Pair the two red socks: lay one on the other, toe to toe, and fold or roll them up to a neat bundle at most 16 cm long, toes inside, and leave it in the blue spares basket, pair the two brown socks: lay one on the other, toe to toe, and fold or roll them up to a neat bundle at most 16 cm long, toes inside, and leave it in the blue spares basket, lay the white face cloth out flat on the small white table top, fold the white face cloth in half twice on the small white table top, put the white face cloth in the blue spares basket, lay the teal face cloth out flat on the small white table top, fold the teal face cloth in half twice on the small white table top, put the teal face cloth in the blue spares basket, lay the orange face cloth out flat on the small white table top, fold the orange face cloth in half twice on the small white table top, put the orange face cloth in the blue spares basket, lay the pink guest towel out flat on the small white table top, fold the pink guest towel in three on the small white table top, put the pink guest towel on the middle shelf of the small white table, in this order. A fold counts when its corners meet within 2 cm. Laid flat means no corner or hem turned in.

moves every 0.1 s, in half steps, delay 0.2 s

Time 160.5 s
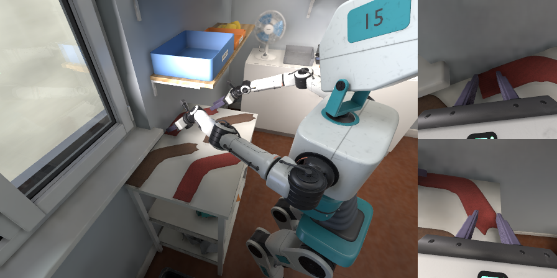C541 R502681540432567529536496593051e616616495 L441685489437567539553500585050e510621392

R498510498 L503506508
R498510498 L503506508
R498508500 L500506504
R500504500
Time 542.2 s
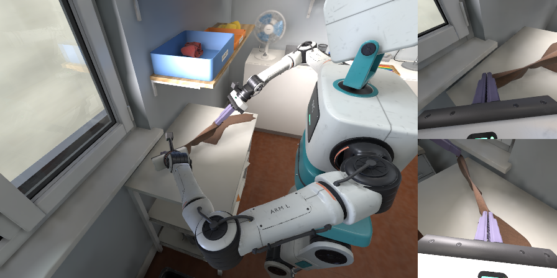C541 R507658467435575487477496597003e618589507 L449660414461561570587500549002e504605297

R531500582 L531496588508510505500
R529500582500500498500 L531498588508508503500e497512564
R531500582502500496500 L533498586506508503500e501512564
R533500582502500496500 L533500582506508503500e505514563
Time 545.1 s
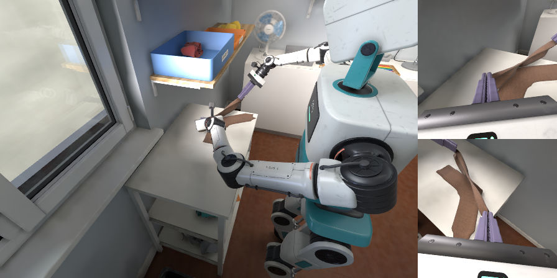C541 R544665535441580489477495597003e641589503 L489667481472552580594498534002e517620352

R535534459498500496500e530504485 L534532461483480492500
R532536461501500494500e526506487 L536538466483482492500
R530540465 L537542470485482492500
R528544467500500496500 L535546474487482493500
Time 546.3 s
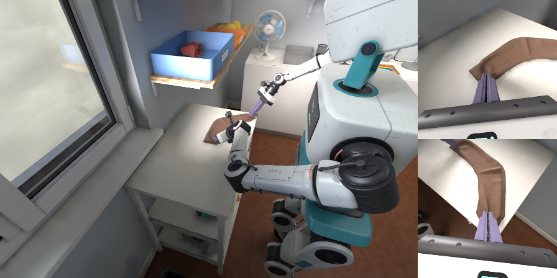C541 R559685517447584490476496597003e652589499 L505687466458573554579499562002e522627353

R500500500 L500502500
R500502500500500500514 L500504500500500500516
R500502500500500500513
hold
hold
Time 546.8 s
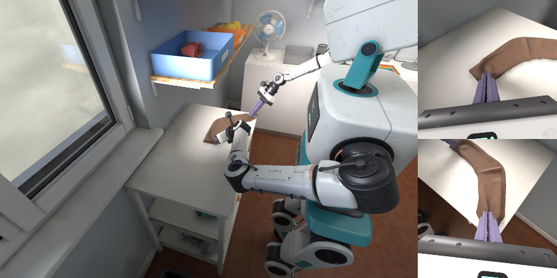C541 R559685517447584490476496597015e652589499 L505688466459574554579499562002e522627353

hold
L500498500
R500498500500500500516 L500498500500500500518
R500500500
L500502500
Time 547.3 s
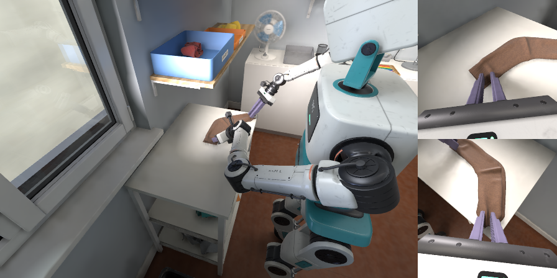C541 R559685517447584490476496597016e652589499 L505688466459574554579499562018e522627353

R500504500 L500504500
R500504500 L500504500
R500504500 L500504500
R502504500 L500504500
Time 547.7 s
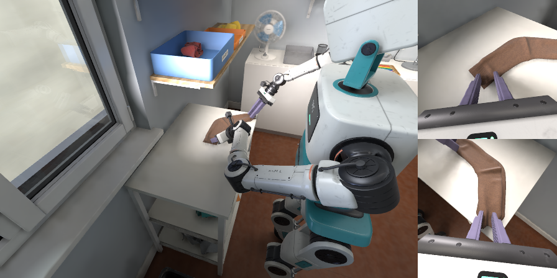C541 R559685517447584490476496597032e652589499 L505688466459574554579499562036e522627353

hold
hold
hold
hold
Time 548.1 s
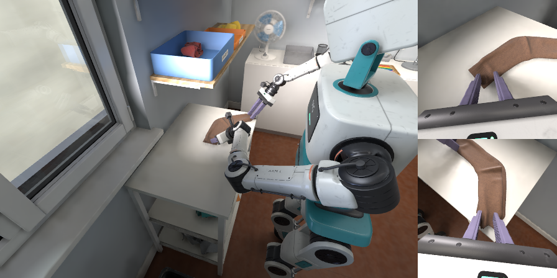C541 R559686517447584490476496597032e652589499 L505689466458573554579499562036e523628354

R500480500500504500505 L505478494502500502504e487486495
R500460500500508498500 L509454487504500504500e471470487
R502452498500512496500 L513438475e466466480
R502454498501520494506 L512438467
R500466500501526492500 L508448465498498498500
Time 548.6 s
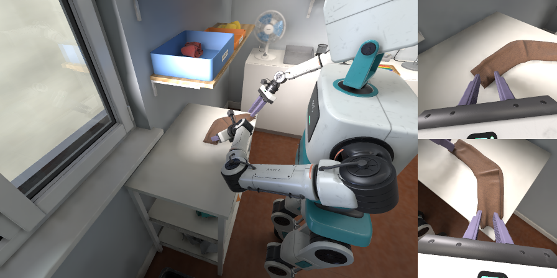C541 R560680517448585493480496598032e654588497 L506682464457572555579500562040e520625352

R498482502501530494500 L502462466496498498500
R496490502500534496500 L498474466496500498500
R496492500500534498500 L496480465496498498500
R498494500498534498500 L496482465496498498500
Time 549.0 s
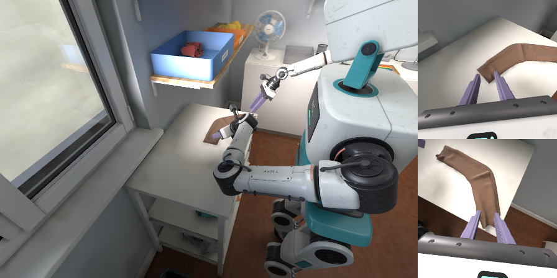C541 R560674517451587504501496600038e658585495 L508671456457573554578500562040e514620346

R500496502498534498503 L495484467494498497500
R498496502498534498500 L494490465494498495500
R498498502498532498500 L494492463496498496500
R498498500500532498500 L492492463496498498500
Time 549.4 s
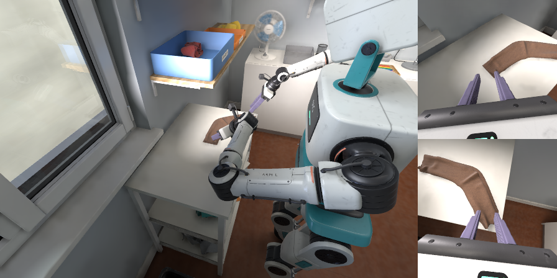C541 R559673518455588515526496597038e658583495 L507668449458575551577500563040e510618341

R500498500500534498500 L492494461494498497500
R498498502498534498500 L490492459494498495500
R498500502498534498500 L489492455496498496500e486484464
R498500502498534498500 L489492453496498498500
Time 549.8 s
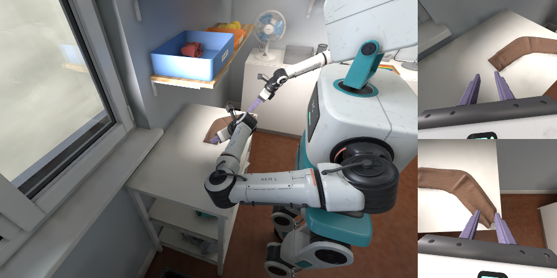C541 R559672518462589526549496587041e656584496 L505666440460578548577500564040e507616335

R500502500498534498503 L489494451494498495500
R500502500498534498500 L487492448494496495500
R500502500498534498500 L488492446494496495500
R500500502498532500500 L486494444494498495500
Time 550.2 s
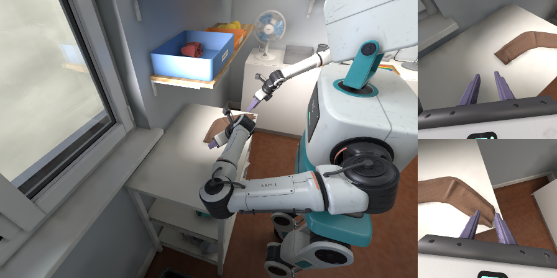C541 R559673518471590533570496572042e652586499 L502664429461581545576500566040e505613326

R500502502498532500500 L482496442494498497500
R500504500498534498500 L480496440496496496500
R500504500498534498500 L481498438494496495500
R502504498498532498504 L483498434494496495500
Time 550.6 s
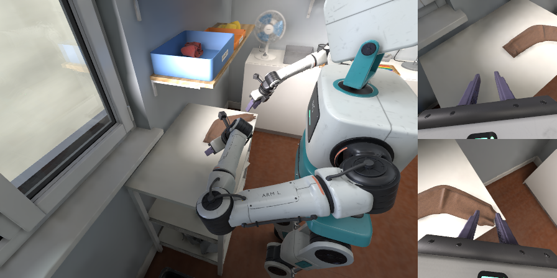C541 R559673519480591538585497552044e645588502 L499663417462583541574501567040e503611315

R502506498498532498500 L485498436494496495500e502480442
R502504498500526500500 L485498448
R502502498500518500500 L488496463496498498500
L494498481
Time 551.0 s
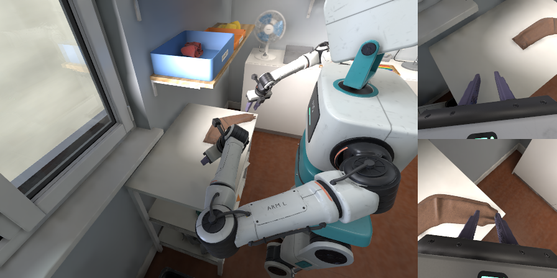C541 R559674519491591540595496530044e637589504 L495662403464586537572500569040e503608302

L496500496
R500500500500500500500
R500500500 L500500500
R500500500500500500503
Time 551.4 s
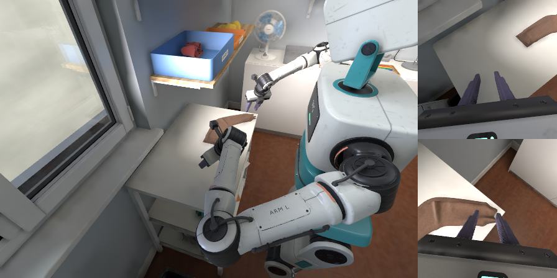C541 R559674519493591540597496524048e635590505 L493662399465586536572500570040e504607298

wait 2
R500524504498500500500
R497546510496500500496
R495552512496500498500
R495546510496500500500
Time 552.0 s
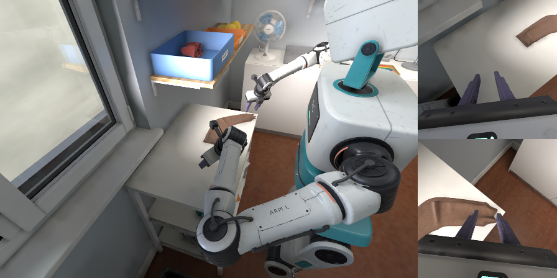C541 R559676519494591540597496524051e634590505 L493662399465586536572501570040e504607298

R497526506496500500506
hold
hold
hold
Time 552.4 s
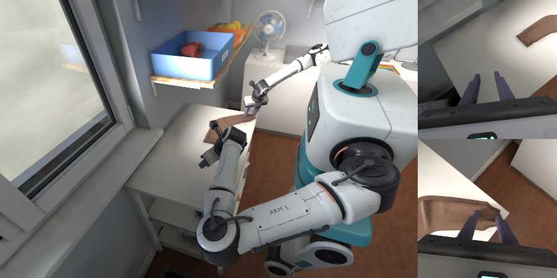C541 R559685521495593537597496524047e631592506 L493662399465587536572501570040e504607298

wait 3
R500502500
R500506500
R500508500
R500508500
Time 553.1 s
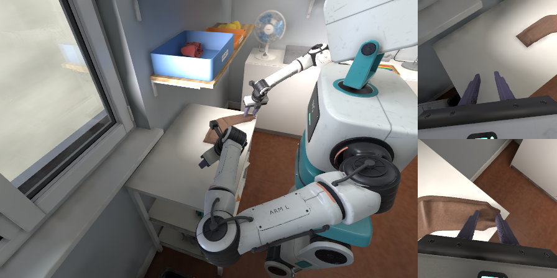C541 R559686521495593537597496524047e631592506 L493662399465586536572501570040e504607298

R500506500
R500506500
R500508500
R500508500
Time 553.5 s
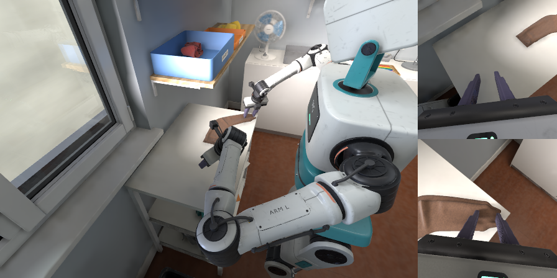C541 R558687521495593537597496524047e630593506 L493662399465586536572501570040e504607298

R502508500500500500490
R502508500500500500490
R502508500500500500490
hold
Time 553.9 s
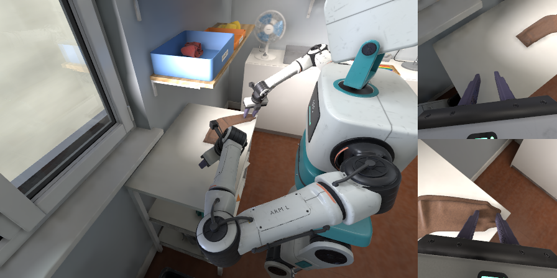C541 R558687521494593537597497524047e630593506 L493662399465586536572501570040e504607298

R502508500500500498490
R502508500500500498490
R504508500498500498490
R504508500498500498490
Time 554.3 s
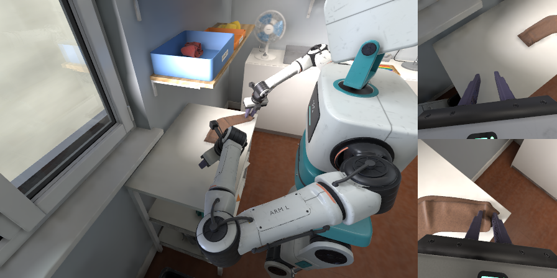C541 R558687521493592538597497524027e630593506 L493662399465586536572501570040e504607298

R504508500500500498490
L500500500
R504508500498500498490
R504508500498500498491
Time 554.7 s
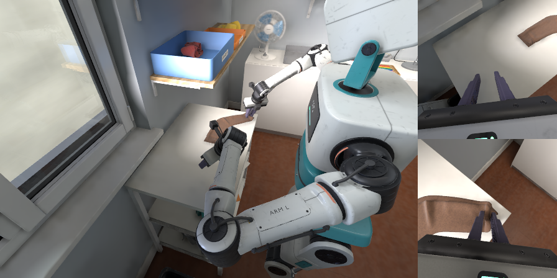C541 R558687521493592538597497524018e630593506 L493662399465586536572501570040e504607298

R504508500500502498491
R504508500500502498491
hold
R504508500498500498495
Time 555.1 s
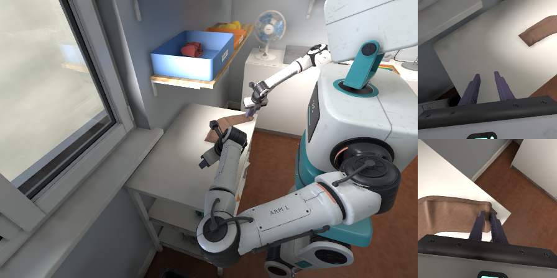C541 R558687521494592538597497524011e630593506 L493662399465586536572501570040e504607298

R504508500498500498495
R504508500500500498495
hold
hold
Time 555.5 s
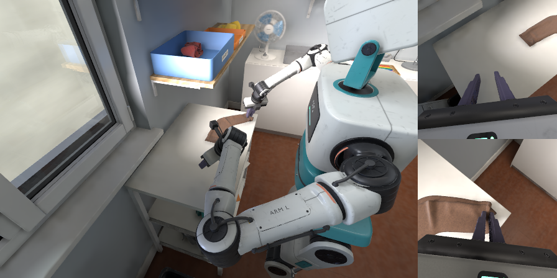C541 R558687521494593537597497524009e630593506 L493662399465586536572501570040e504607298

hold
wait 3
R500492500
R496476498500498498500
R484460496502498498500
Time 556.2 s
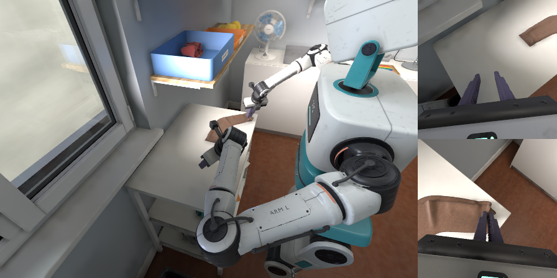C541 R558687521494593538597496524005e630593506 L493662399465586536572501570040e504607298

R477450493506498499500
R469450493508498497500
R463454490509498495500
R457464487509498495500
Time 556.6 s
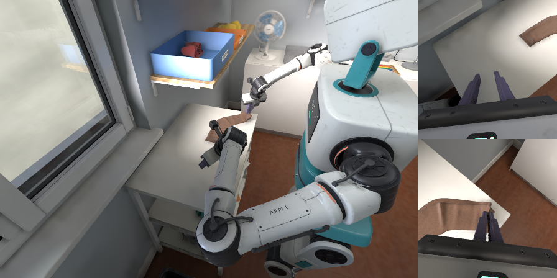C541 R555678520495591540597494525005e629592506 L493662399465586536572501570040e504607298

R455472487509496493500
R451482487509496491500
R449494487509498491500
R449508485509498491500
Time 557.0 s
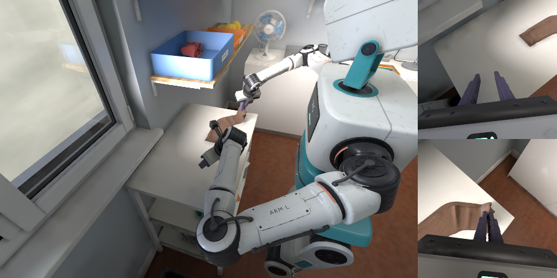C541 R545671517498589546596488527005e619593507 L493662399465586536572501570040e504607298

R449520485507498491500e419512485
R455530485505500487500
R459534488506500485500
R465538488504500480500
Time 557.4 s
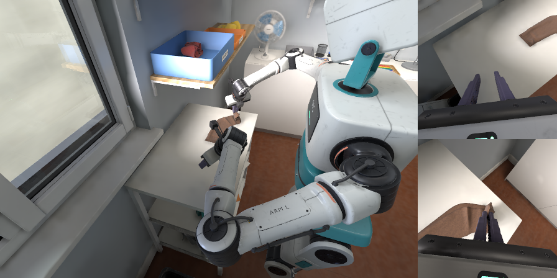C541 R533673514505586551594479527005e602596505 L493662399465586536572501570040e504607298

R473538491502502478500
R483532494500502480500
R490526497498500486500
R496516500497500492500
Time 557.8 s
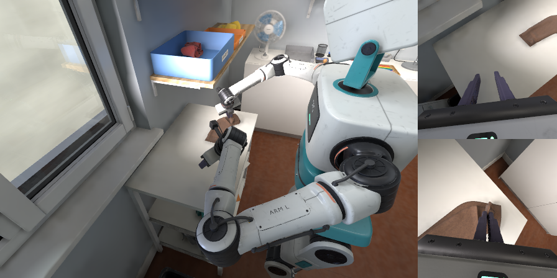C541 R526681512520583552590463525005e585601498 L493662399465587536572501570040e504607298

hold
hold
hold
R500498500500500500514
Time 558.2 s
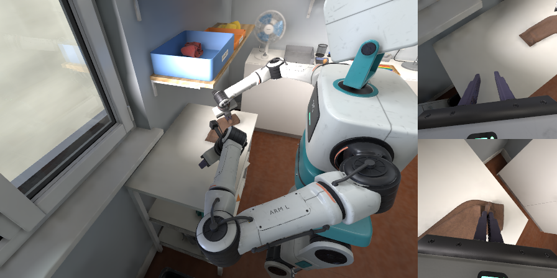C541 R525684512524583551588459525005e579603495 L493662399465586536572501570040e504607298

R500496498500500500517
R500494498
R502496498
R502498498
hold
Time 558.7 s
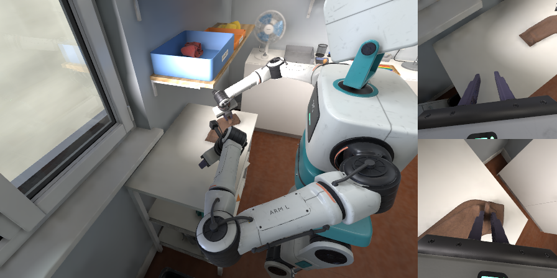C541 R525683511524583551588459525022e580603495 L493662399465586536572501570040e504607298

hold
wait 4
R504486496501500508500
R509472493500496516503
R509464487500492522500
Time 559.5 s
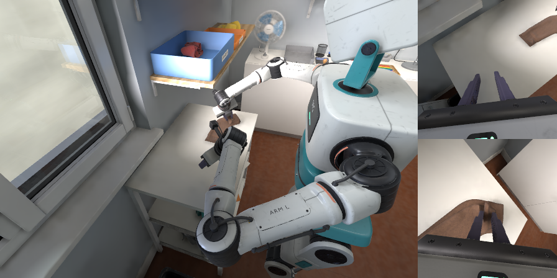C541 R525683511524583551588459525022e580603496 L493662399465586536572501570040e504607298

R504466478497488526506
R495472471497482526500
R487480466498478522503
R482486462496476520500
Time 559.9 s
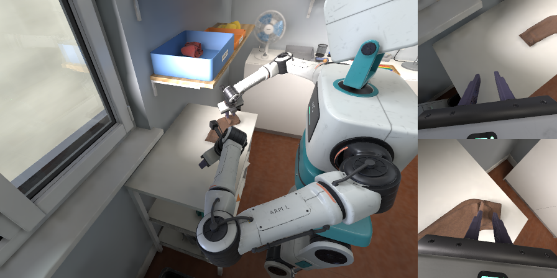C541 R527676508507585552592474531028e591599501 L493662399465586536572501570040e504607298

R478490457494474517504
R475494453495472513500
R471496449495472510500e510494505
R471498451495470508500e502490502
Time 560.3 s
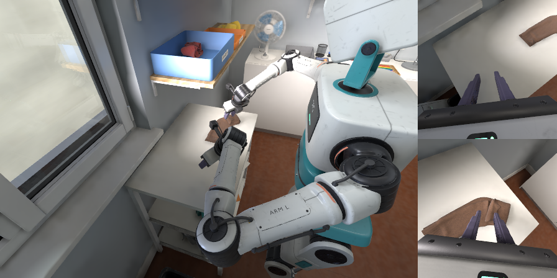C541 R524672500484586549587489547035e599597504 L493662399465587536572501570040e504607298

R471498455496468504505e500498500
R472500459498468502500e500502500
R472502457498468500504e496500500
R473506453500468500500e488502497
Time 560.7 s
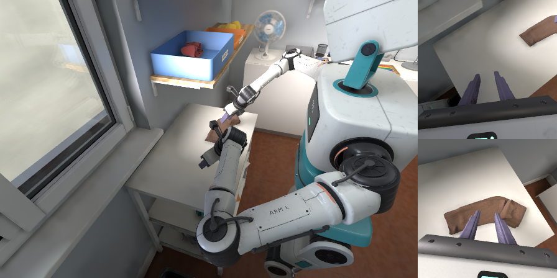C541 R517672489469586540575495566040e599597504 L493662399465587536572501570040e504607298

R473510451500468500504e486502497
R471510449498468498500
R469510450498470498500
R472508459498474500500
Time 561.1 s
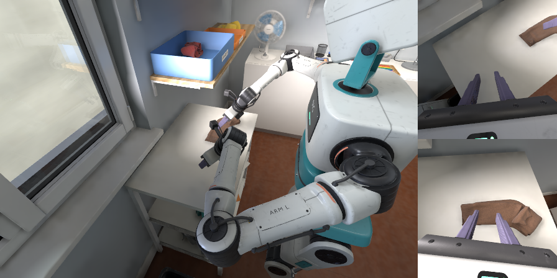C541 R511673479460586531556496583048e597597504 L493662399465586536572501570040e504607298

R481508470498482500500
R490504485500490500500
R496502496500496500505
hold
